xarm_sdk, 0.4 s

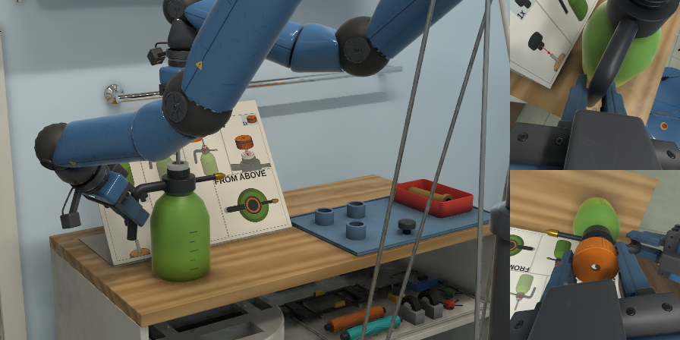R 564 97 275, 0 0 -100, -28 96 0, 51. L 602 192 129, 15 -69 -71, -98 -18 -3, 21. Base. Camera -645 895 594, 76 -60 -26, -62 -78 -1
right.set_servo_cartesian([563.5, 97.4, 275.1, -179.9, 0.0, -163.5])
right.set_gripper_position(463)
left.set_servo_cartesian([601.8, 192.3, 129.2, -177.5, -45.0, -81.6])
left.set_gripper_position(194)
base.move(0.0, 0.0, 0.0)

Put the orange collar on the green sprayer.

right.set_servo_cartesian([577.4, 101.5, 273.1, -179.9, 0.0, -163.6])
right.set_gripper_position(375)
left.set_servo_cartesian([601.8, 192.4, 129.0, -177.4, -45.0, -81.6])
left.set_gripper_position(4)
base.move(0.0, 0.2, 0.0)
